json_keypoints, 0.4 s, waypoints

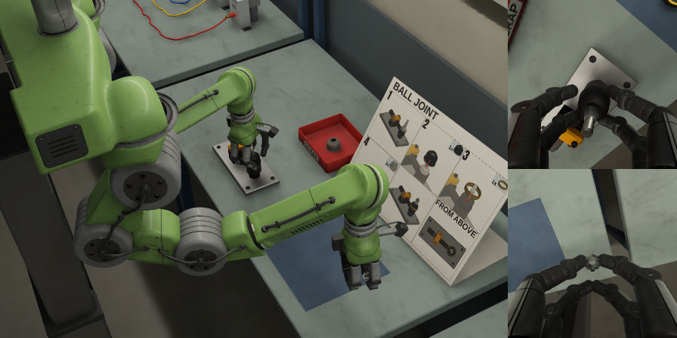R 416 -320 160, 0 0 -100, -26 -97 0, 11, tips 18 -13 146, 18 14 146, -18 5 145, -18 -5 145. L 425 207 76, 11 8 -99, -82 -56 -13, 33, tips 20 24 145, 18 -25 146, -18 -23 146, -18 14 143. Base. Camera -70 -1061 1260, 27 69 -67, 90 -43 -8
{"right": {"points": [416.1, -319.6, 279.8, 420.3, -304.9, 159.7, 412.3, -334.9, 159.8], "thumb": [18.0, -13.2, 145.7], "index": [18.4, 13.9, 146.1], "middle": [-18.4, 5.0, 145.4], "ring": [-18.4, -5.2, 145.4]}, "left": {"points": [412.2, 197.7, 194.9, 403.5, 191.8, 72.4, 446.9, 221.8, 79.5], "thumb": [20.1, 23.8, 145.3], "index": [18.4, -25.4, 146.2], "middle": [-18.4, -22.5, 145.9], "ring": [-18.4, 14.2, 142.8]}, "base": [0.0, 0.0, 0.000]}

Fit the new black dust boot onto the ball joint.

{"right": {"points": [415.7, -320.0, 279.9, 418.6, -310.4, 159.9, 413.4, -329.8, 159.9], "thumb": [18.0, 1.8, 138.7], "index": [19.4, -10.1, 134.1], "middle": [-18.4, -17.0, 133.3], "ring": [-18.4, 16.7, 133.4]}, "left": {"points": [411.8, 196.9, 194.9, 398.3, 187.4, 71.8, 450.4, 223.8, 80.0], "thumb": [18.5, 30.4, 146.3], "index": [18.4, -30.7, 146.4], "middle": [-18.4, -30.5, 146.7], "ring": [-18.4, 46.7, 146.8]}, "base": [0.1, 0.0, 0.000]}
